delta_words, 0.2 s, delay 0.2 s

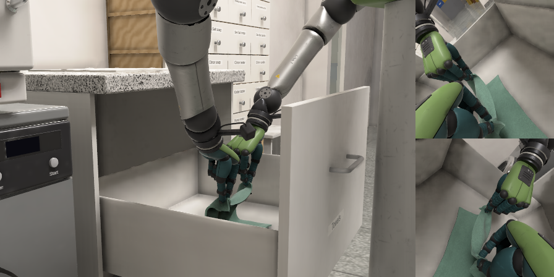R 98 294 1082, -2 100 1, -64 -1 -77, 0, tips 14 40 123, 16 55 124, 7 45 63, -10 43 56, -22 42 51. L 38 297 966, -5 100 2, -50 -1 -87, 0, tips 14 -37 125, 17 -51 126, 6 -45 63, -10 -43 56, -22 -42 51. Camera 923, 0 17 99, 100 0 0

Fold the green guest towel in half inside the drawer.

R left 6 down 11 away 4 tipaway 1 tipleft 1t506533482i507467480m500500500r499500501l500500500 L left 6 down 11 away 3 tipleft 1t507458477i509539474m500500500r500500500l501501500
